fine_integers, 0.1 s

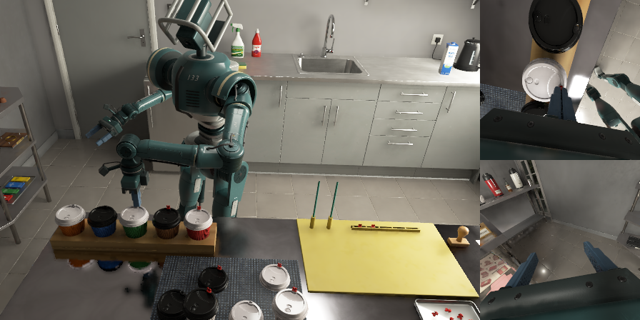R 362 -371 84, 93 0 -37, 0 -100 0, 89. L 504 226 137, 0 0 -100, -71 -70 0, 1. Base. Camera 973 1136 898, -62 -59 -52, -70 71 3
36223,-37129,8361,26014,66,17590,8853,50424,22570,13685,-28958,12145,11,83,0,0,0

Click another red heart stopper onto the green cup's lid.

36229,-37130,8357,26014,65,17592,8853,50440,22487,13187,-28911,12251,10,0,-12,14,3
